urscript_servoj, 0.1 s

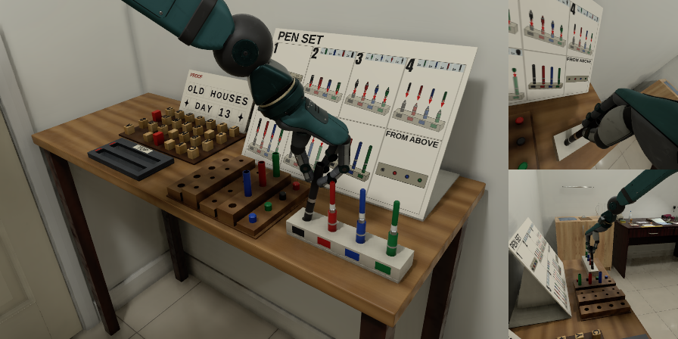R joints 22 39 90 19 16, 664 -218 919, 0 17 -98, 82 -56 -10, 1, tips 16 38 123, 25 51 126, 5 56 125. Torso joints 605. Camera 322 -692 1257, 39 78 -48, 88 -48 -7
servoj([0.3838, 0.6828, 1.5713, 0.3253, 0.2713])
rq_move(253)
set_thumb([0.016, 0.038, 0.123])
set_index([0.025, 0.051, 0.126])
set_middle([0.005, 0.056, 0.125])
set_torso([0.605])

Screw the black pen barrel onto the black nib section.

servoj([0.3811, 0.6405, 1.6759, 0.1832, 0.2334])
rq_move(255)
set_thumb([0.016, 0.050, 0.119])
set_index([0.024, 0.049, 0.125])
set_middle([0.006, 0.050, 0.122])
